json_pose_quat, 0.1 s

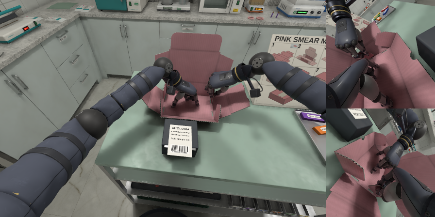R 609 -223 924, 28 -4 -96, 12 99 0, 0, tips 14 39 124, 24 51 126, 3 50 123, -10 43 56, -22 42 51. L 582 -102 883, -1 0 -100, -8 100 0, 71, tips 15 12 123, 15 -104 124, 6 -44 74, -10 -41 66, -21 -39 60. Base. Head 0 49. Camera 123 3 1381, 66 0 -75, 0 -100 0
{"right": {"position": [0.609, -0.223, 0.924], "rotation": [0.142, 0.061, 0.988, -0.009], "gripper": 0.000, "thumb": [0.014, 0.039, 0.124], "index": [0.024, 0.051, 0.126], "middle": [0.003, 0.050, 0.123], "ring": [-0.010, 0.043, 0.056], "little": [-0.022, 0.042, 0.051]}, "left": {"position": [0.582, -0.102, 0.883], "rotation": [0.003, 0.041, -0.999, -0.001], "gripper": 0.071, "thumb": [0.015, 0.012, 0.123], "index": [0.015, -0.104, 0.124], "middle": [0.006, -0.044, 0.074], "ring": [-0.010, -0.041, 0.066], "little": [-0.021, -0.039, 0.060]}, "base": [0.000, 0.000, 0.000], "head": [0.002, 0.854]}

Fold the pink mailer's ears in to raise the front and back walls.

{"right": {"position": [0.598, -0.224, 0.906], "rotation": [0.130, 0.060, 0.990, -0.009], "thumb": [0.021, 0.078, 0.101], "index": [0.017, 0.027, 0.112], "middle": [0.005, 0.037, 0.116], "ring": [-0.011, 0.042, 0.056], "little": [-0.021, 0.041, 0.051]}, "left": {"position": [0.582, -0.101, 0.859], "rotation": [0.010, 0.042, -0.999, -0.023], "gripper": 0.056, "thumb": [0.015, 0.007, 0.124], "index": [0.017, -0.106, 0.124]}, "head": [0.003, 0.852]}
